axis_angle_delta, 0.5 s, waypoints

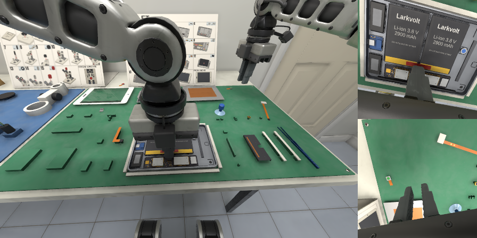R 562 -243 76, 0 0 -100, -98 -22 0, 16. L 282 23 20, 0 0 -100, 5 -100 0, 0. Base. Head 0 41. Camera 124 0 261, 75 0 -66, 0 -100 0

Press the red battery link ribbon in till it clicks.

right position: 0.0 0.0 0.0
left position: 0.0 0.0 -0.6; rotation: -0.64 -0.60 -0.48 0.3; gripper: 0.0
base: 0.0 0.0 0.0
